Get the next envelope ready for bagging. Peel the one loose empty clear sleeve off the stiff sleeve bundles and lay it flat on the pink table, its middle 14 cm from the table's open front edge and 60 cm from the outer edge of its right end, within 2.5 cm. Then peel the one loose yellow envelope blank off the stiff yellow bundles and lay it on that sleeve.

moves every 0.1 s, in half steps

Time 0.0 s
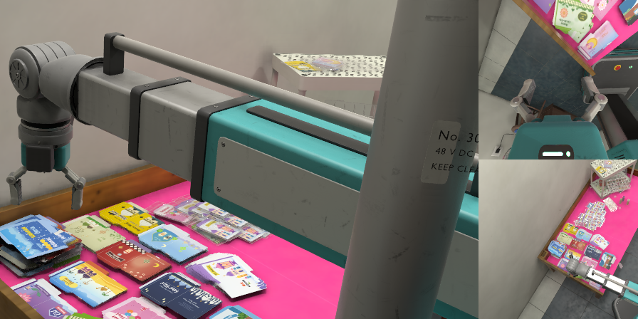C524 R442616457499600500600501503070e462567440

hold
R511500512500504500500
R526500528499508499496
R545500548499514499500
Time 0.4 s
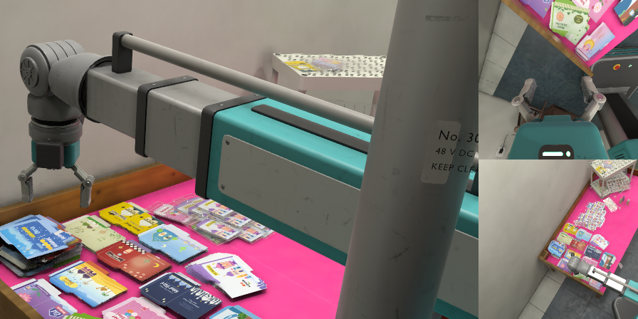C524 R446616461500600499600500499066e464567443

R559500565499520499496
R567500574500524500500
R569500575499524501497
R571500576497524500500
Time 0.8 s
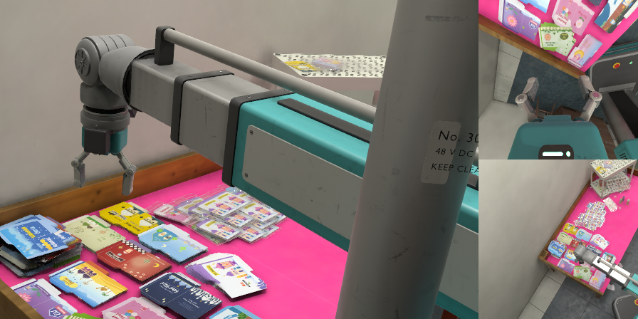C524 R460616477499600498598501481061e476567456

R570500577499524499497
R569500575499524499500
R569500575500522500497
R569500575500522500500
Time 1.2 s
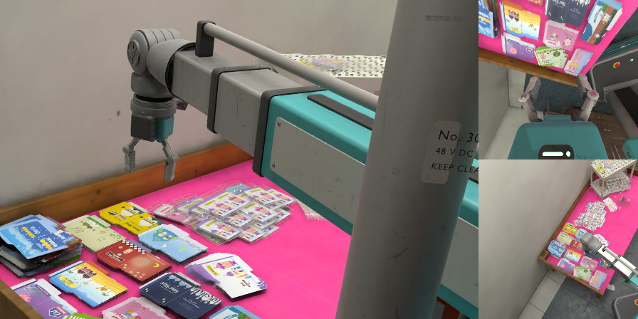C524 R475616493498600497593501464056e489567471

R571500576500524500497
R570500577497524500500
R570500577497524500500
R569500575500524500500
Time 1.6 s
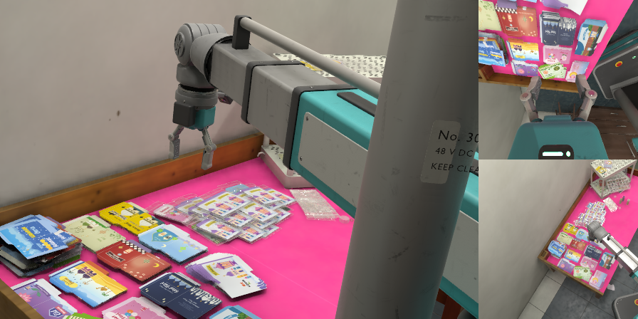C524 R491616510497600495585500448053e502567487

R570500574500524500495
R569500575499524501500
R569500575499522501495
R570500577500524500500
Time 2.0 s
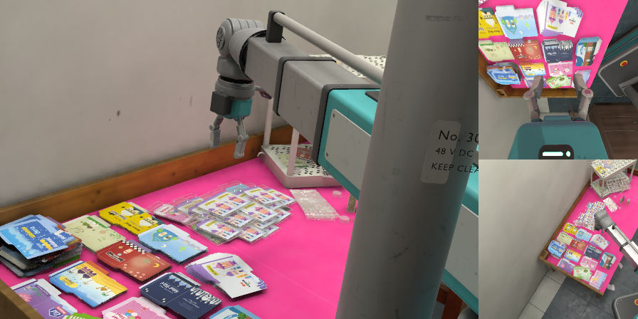C524 R506616526495600495575500434046e515567503

R570500577500524500500
R570500577500524500500
R569500575499522501495
R569500575499524501500
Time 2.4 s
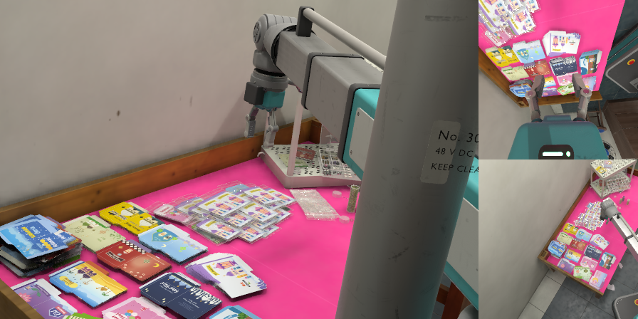C524 R521616543493600495562500422041e528567519

R569500575500524500496
R570500574500524500500
R570500574499522501497
R570500577499522501500
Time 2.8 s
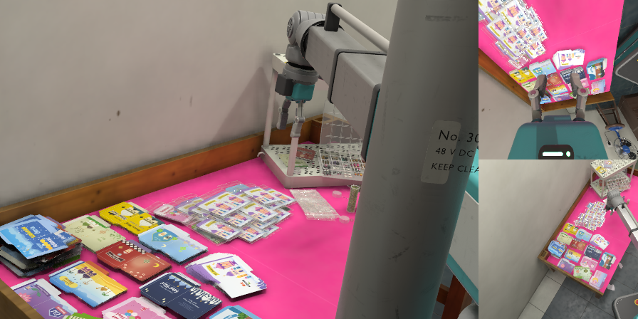C524 R536616560491599495547500412036e542567535

R569500575500524500497
R571500576501524501500
R571498576500524503497
R569500575499524501500
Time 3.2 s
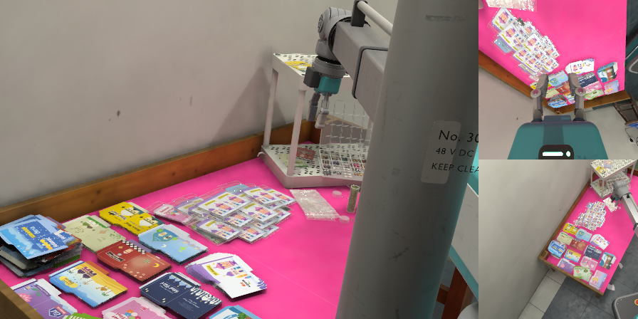C524 R550616574489599496533500406031e557567550

R569500575500524500500
R560500567501520501500
R549500552501516501500
R530500532500510500500
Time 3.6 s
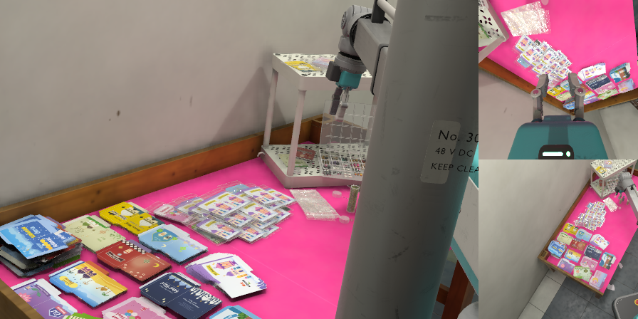C524 R564616590488599498517500401031e569567564

R512500513500504500503
R501500501500500500503
hold
R499500499500500500496
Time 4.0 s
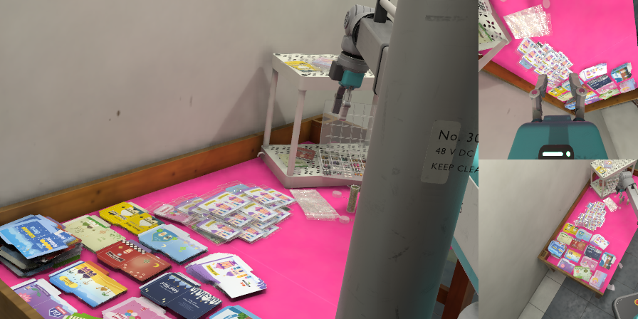C524 R565616590488599498516500401034e570567566

hold
hold
hold
hold
R500502500
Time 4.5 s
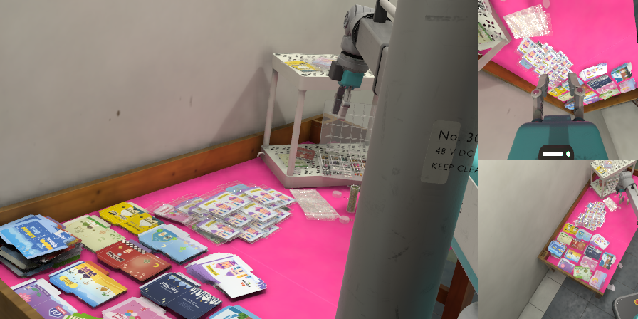C524 R564616590488599498516500401030e570567566

R500508500e500510500
R500518500e500518500
R500528500e500528500
R500538500e500538500
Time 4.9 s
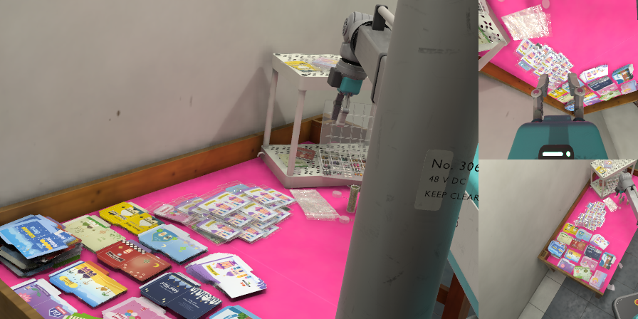C524 R564620590488599498516500401030e570571566

R500546500e499542499
R500552500e499544499
R500558500e497544500
R500556500e499544499
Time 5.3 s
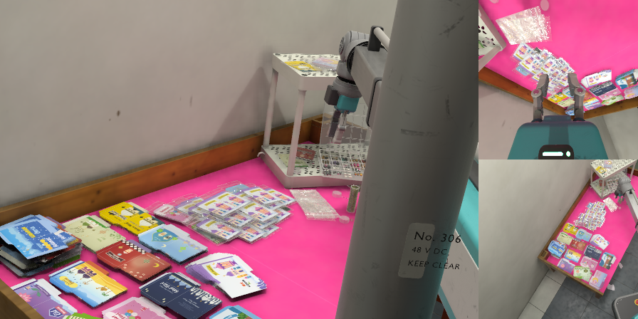C524 R564630590488599498516500401030e570581566

R500556500e499544499
R500554500e499544499
R500558500e499544499
R500558500e499544499
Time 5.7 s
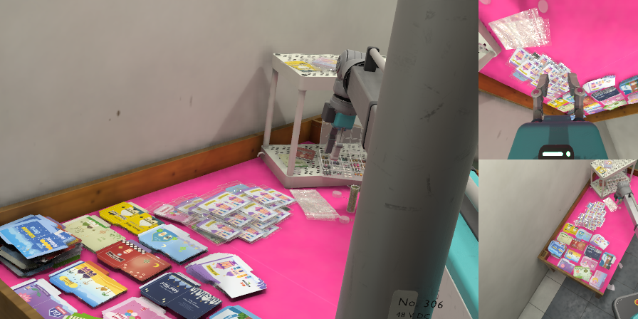C524 R564640590488599498516500401030e570591566

R500558500e499544499
R500558500e499544499
R500556500e499544499
R500556500e499544499
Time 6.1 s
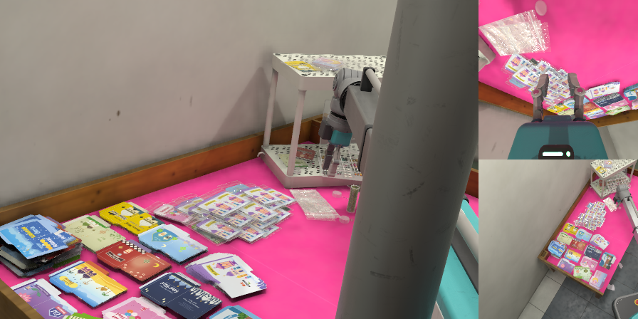C524 R564650590488599498516500401030e570601566

R501556499e499544499
R501558499e499544499
R500556500e499544499
R500558500e499544499
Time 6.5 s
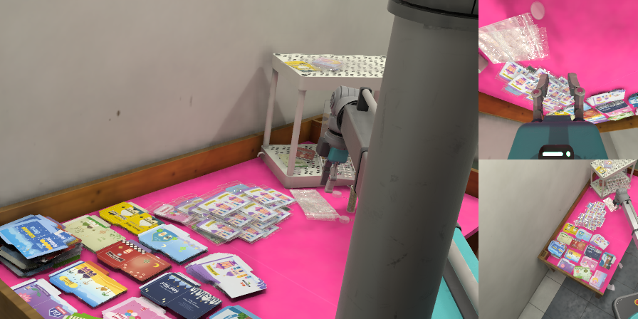C524 R565660590488599498516500401030e570611566

R500556500e499544499
R500558500e499544499
R500556500e499544499
R500556500e499544499
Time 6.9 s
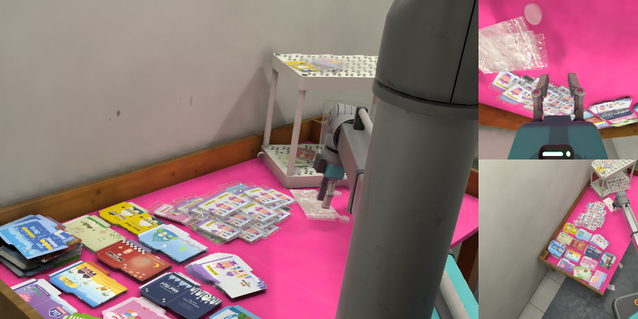C524 R565670590488599498516500401030e570621566

R500554500e499544499
R500550500e500544500
R500540500e501540499
R500526500e501528499
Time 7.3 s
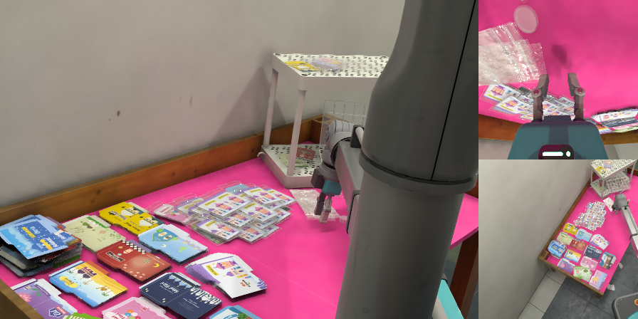C524 R565680590488599498516500401030e570630566

R500512500e499512499
hold
hold
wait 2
R500500503
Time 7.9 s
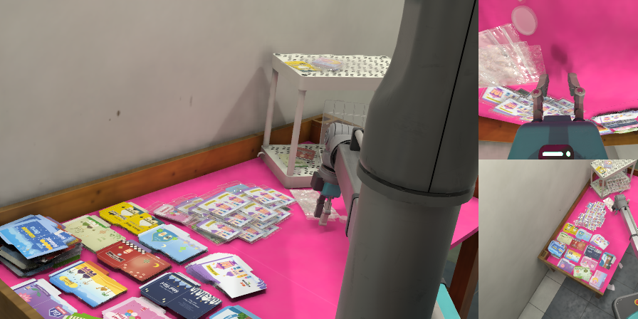C524 R565680590488599498516500401030e570632566

R501500504501500499500
R501500504
hold
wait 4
R500502500
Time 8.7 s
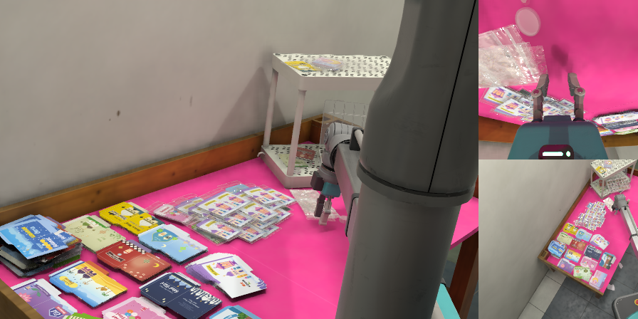C524 R565680591488599498516500401030e570632566

R500504500
R500506500
R500506500
R500508500
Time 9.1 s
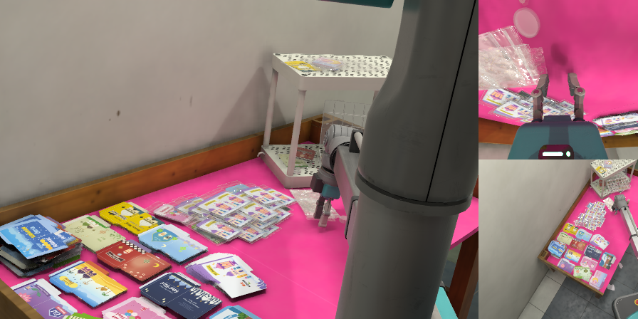C524 R565682591488599498516500401030e570633566

R500508500
R500508500
R500508500
R500510500
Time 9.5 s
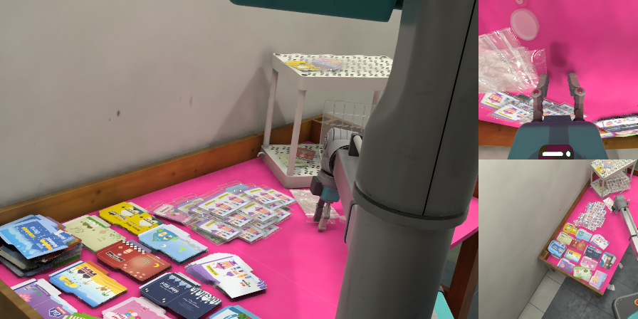C524 R565684591488599498516500401030e570635566

R500510500
R500508500
R500498500e500496500
R500498500
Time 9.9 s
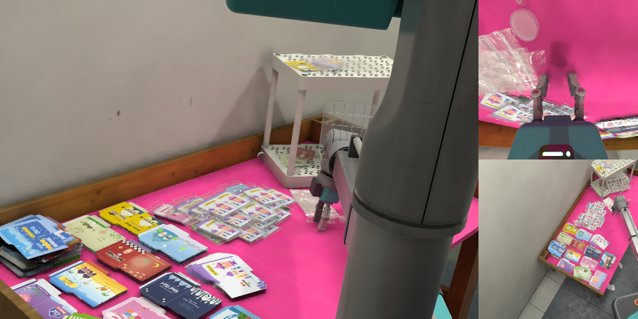C524 R565684591488599499516501401030e570636566

hold
hold
hold
R502500493
R502500484
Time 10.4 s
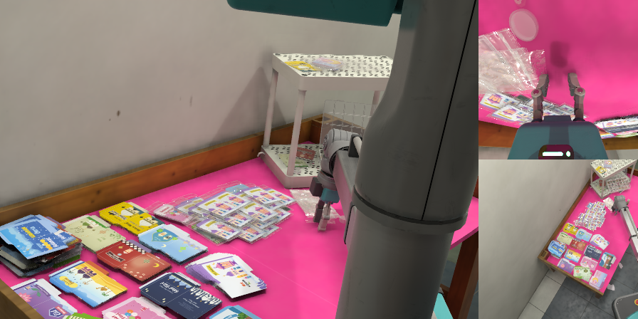C524 R565684591488599499516501401030e570636566

R504500472
R507500463
R507500458
R507500461
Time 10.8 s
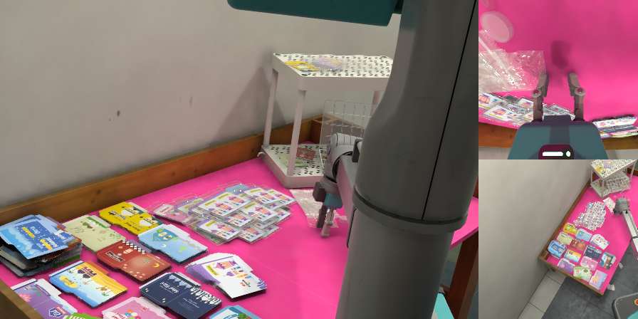C524 R566684584488599499516501401030e571636559

R507500469498500504500
R505498482498500513500
R503492492495500524500
R503486497495500532500
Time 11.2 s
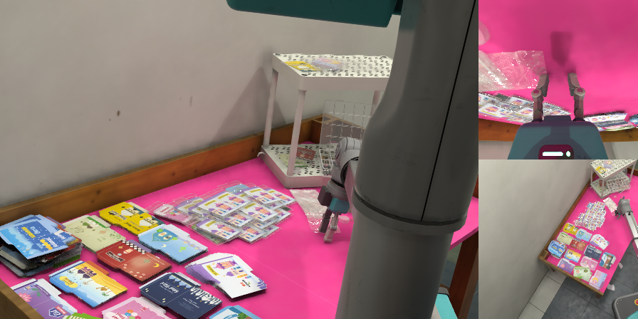C524 R567684579482598498516501401030e576636555

R504482504495500535500
R503480511493500534500
R498484527495500524500
R493490539498500513500
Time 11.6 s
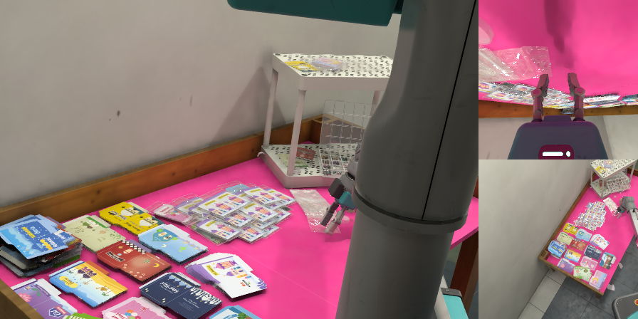C524 R567680582458590493516500401030e586636559

R493498548500500503500
R493504545500500494500
R493512531502500482500
R495518515505500470500
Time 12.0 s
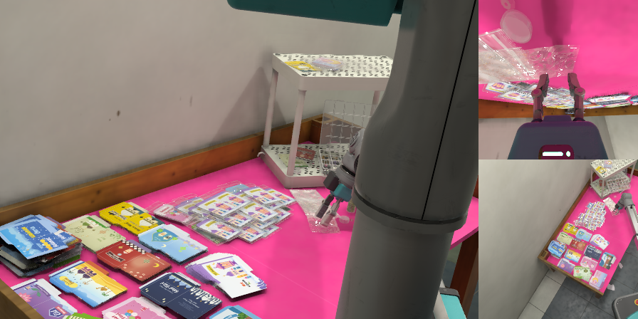C524 R566681591462592494516500401030e583636568

R494518505507500466500
R497514500507500469500
R497510500505500473500
R497506500503500480500
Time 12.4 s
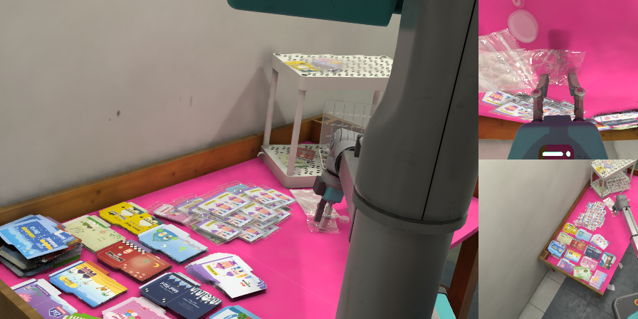C524 R565684591481598497516500401030e572636567

R500502500503500489500
hold
hold
hold
R500500497499500501500
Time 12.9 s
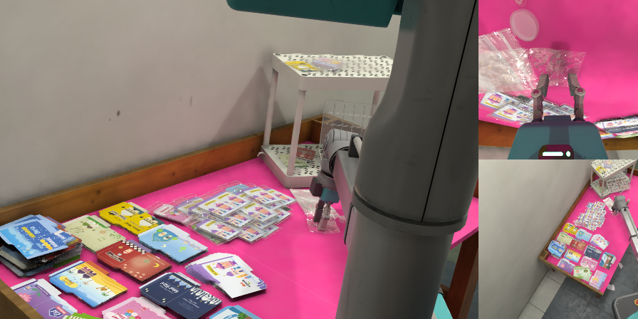C524 R565684591488599499516501401030e570636566

R502500496498500504493
R502498496497500506500
R502498493497500506490
R500500494498500504500
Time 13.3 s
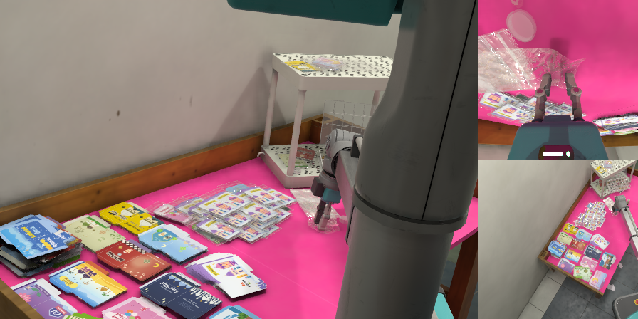C524 R565684590486599498516500401020e572636566

R502500496500500503497
hold
hold
hold
R500500497499500501500
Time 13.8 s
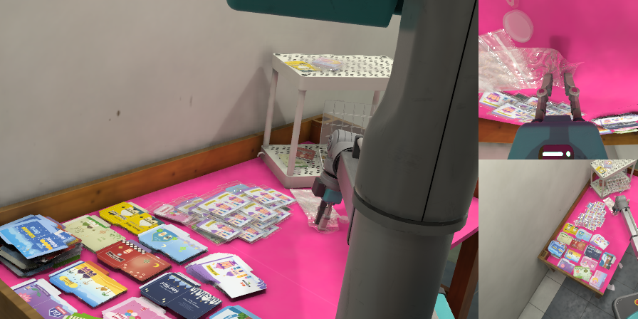C524 R565684590485599498516501401017e572636565

R502500493498500504492
R502500490
R503500489500500503493
R502500490
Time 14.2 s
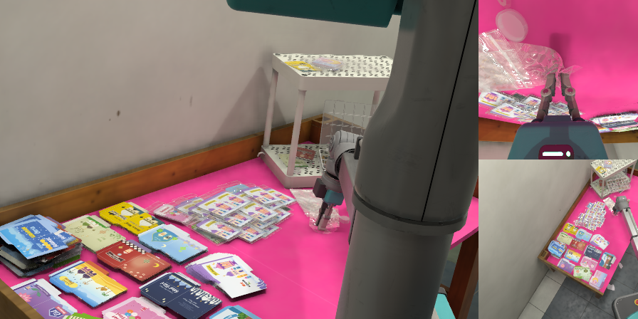C524 R565684588483599498516501401005e573636564

R500500494499500501495
hold
hold
R501498499
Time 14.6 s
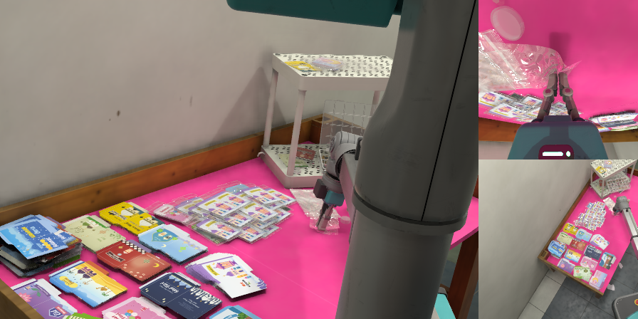C524 R565684588483598498516500401002e573636563

hold
hold
hold
R500496500
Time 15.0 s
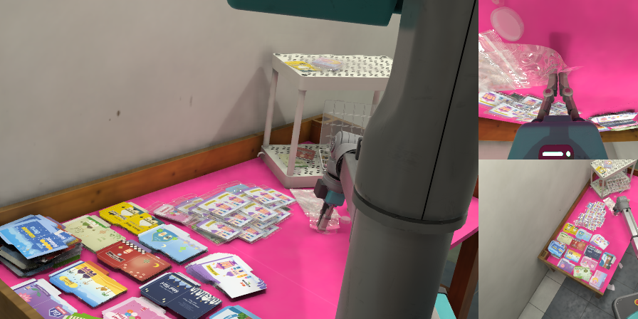C524 R565684587482598497516500401001e573636563

R500482500e500482500
R500466500e500466500
R500458500e500458500
R500462500e500464500
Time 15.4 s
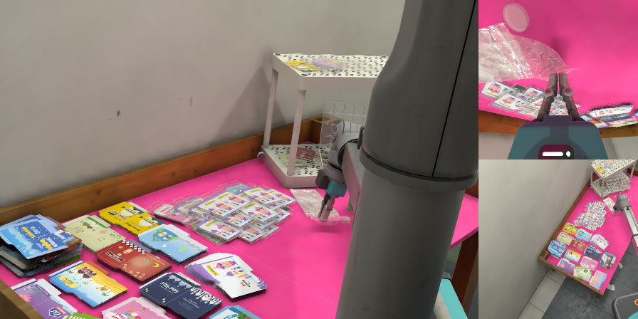C524 R565677588482598497516500401001e573630563

R500476500e500478500
hold
hold
hold
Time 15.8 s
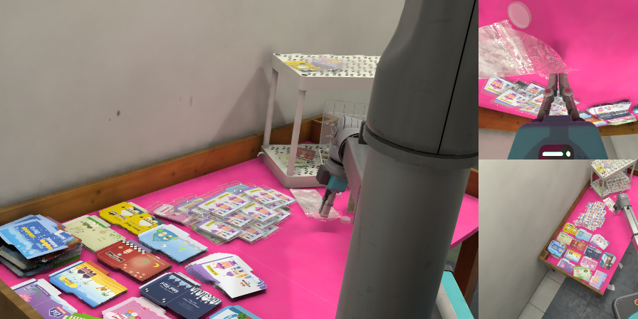C524 R565675588482598497516500401001e573627563

R500500500
hold
R502500487
R502500468
R506498442500500503500
R508498424498500504500
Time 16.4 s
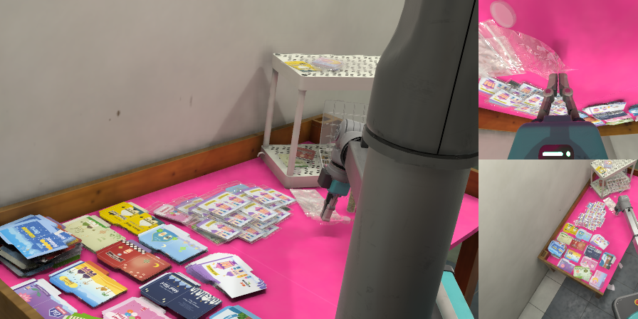C524 R566675581482598497516500401001e574627556

R508498413498500504500
R507498411498500504500
R508498410498500504500
R510498411498500504500
